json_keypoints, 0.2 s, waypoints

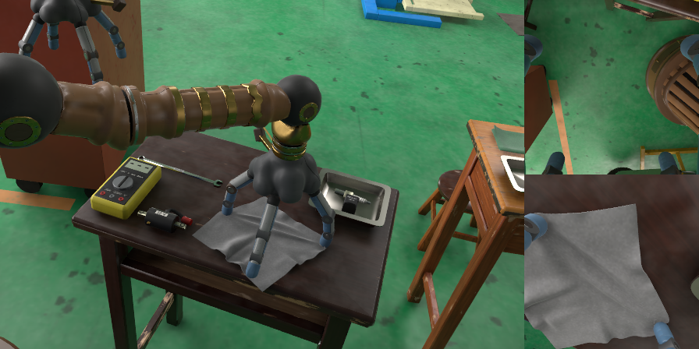R 742 -302 767, 1 -1 -100, 50 -86 1, 183, tips 0 -104 178, 146 0 157, 0 98 179, -144 0 159. L 587 216 921, 0 0 -100, 0 -100 0, 195, tips 0 110 179, 110 0 179, 0 -110 179, -110 0 179. Camera 212 -771 1460, 55 55 -63, 76 -65 10
{"right": {"points": [740.9, -301.7, 886.7, 691.0, -214.6, 765.8, 792.8, -390.1, 767.6], "thumb": [0.0, -104.0, 178.1], "index": [145.8, 0.0, 157.4], "middle": [0.0, 98.5, 179.0], "ring": [-144.0, 0.0, 159.4]}, "left": {"points": [587.6, 216.0, 1040.7, 587.4, 108.4, 920.6, 587.4, 323.8, 920.7], "thumb": [0.0, 109.8, 178.8], "index": [109.8, 0.0, 178.8], "middle": [0.0, -109.8, 178.8], "ring": [-109.8, 0.0, 178.8]}}

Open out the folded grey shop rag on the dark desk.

{"right": {"points": [743.5, -307.4, 883.7, 690.5, -214.9, 762.9, 798.3, -401.1, 764.5], "thumb": [0.0, -109.1, 178.6], "index": [145.7, 0.0, 157.7], "middle": [-0.1, 109.1, 178.5], "ring": [-146.4, 0.0, 157.8]}, "left": {"points": [587.9, 215.8, 1040.5, 587.8, 108.2, 920.5, 587.7, 323.6, 920.6]}}
